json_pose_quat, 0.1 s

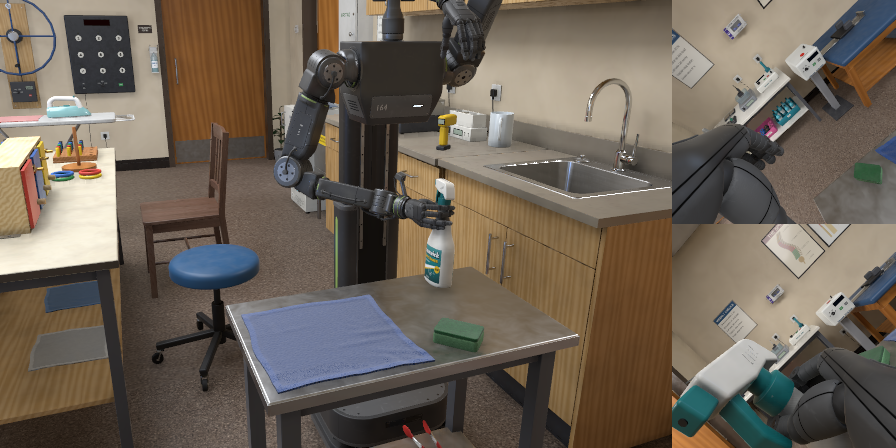R 423 -5 1000, 49 87 1, 87 -49 5, 6, tips 12 33 105, 18 54 106, 4 49 105, -11 96 100, -25 91 84. L 508 -71 1382, 0 0 -100, -100 0 0, 81, tips 13 10 103, 18 -89 104, 3 -90 105, -11 -90 102, -24 -88 86. Camera 1620 -768 1420, -89 33 -32, 35 94 0
{"right": {"position": [0.423, -0.005, 1.000], "rotation": [0.344, -0.596, -0.373, -0.623], "gripper": 0.006, "thumb": [0.012, 0.033, 0.105], "index": [0.018, 0.054, 0.106], "middle": [0.004, 0.049, 0.105], "ring": [-0.011, 0.096, 0.100], "little": [-0.025, 0.091, 0.084]}, "left": {"position": [0.508, -0.071, 1.382], "rotation": [0.000, 0.707, -0.707, -0.001], "gripper": 0.081, "thumb": [0.013, 0.010, 0.103], "index": [0.018, -0.089, 0.104], "middle": [0.003, -0.090, 0.105], "ring": [-0.011, -0.090, 0.102], "little": [-0.024, -0.088, 0.086]}}

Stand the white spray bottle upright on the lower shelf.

{"right": {"position": [0.413, -0.023, 1.008], "rotation": [0.370, -0.550, -0.347, -0.663], "gripper": 0.010, "thumb": [0.022, 0.024, 0.105], "index": [0.018, 0.048, 0.105], "middle": [0.004, 0.045, 0.103], "ring": [-0.012, 0.096, 0.100]}, "left": {"position": [0.509, -0.072, 1.381]}}
